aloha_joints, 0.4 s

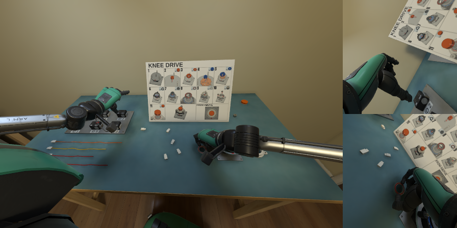R joints 98 37 -110 122 50 -46 53, 407 23 12, 0 1 -100, 66 75 1, 19, tips 17 23 107, 17 69 107, 6 45 62, -10 43 56, -22 42 51. L joints 54 114 -75 134 -31 -34 102, 460 436 133, 63 32 -70, -77 24 -59, 69, tips 15 12 123, 15 -101 125, 7 -43 75, -10 -40 66, -21 -39 60. Torso joints 243. Base. Head 22 36. Camera 136 33 451, 67 30 -68, 37 -93 -5
[0.944, 1.989, -1.314, 2.340, -0.541, -0.586, 1.783, 0.72, 0.015, 0.012, 0.123, 0.015, -0.101, 0.125, 0.007, -0.043, 0.075, -0.010, -0.040, 0.066, -0.021, -0.039, 0.060, 1.719, 0.651, -1.922, 2.122, 0.872, -0.797, 0.926, 0.20, 0.017, 0.023, 0.107, 0.017, 0.069, 0.107, 0.006, 0.045, 0.062, -0.010, 0.043, 0.056, -0.022, 0.042, 0.051, 0.243, 0.000, 0.000, 0.000, 0.384, 0.627]

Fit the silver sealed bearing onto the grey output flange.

[0.942, 1.981, -1.320, 2.335, -0.547, -0.590, 1.783, 0.73, 0.015, 0.012, 0.123, 0.015, -0.105, 0.124, 0.007, -0.043, 0.075, -0.010, -0.040, 0.066, -0.021, -0.039, 0.060, 1.901, 0.772, -1.864, 2.173, 1.187, -0.825, 0.728, 0.04, 0.018, 0.029, 0.104, 0.018, 0.062, 0.105, 0.006, 0.045, 0.062, -0.010, 0.044, 0.055, -0.021, 0.042, 0.051, 0.246, 0.000, 0.000, 0.000, 0.383, 0.627]
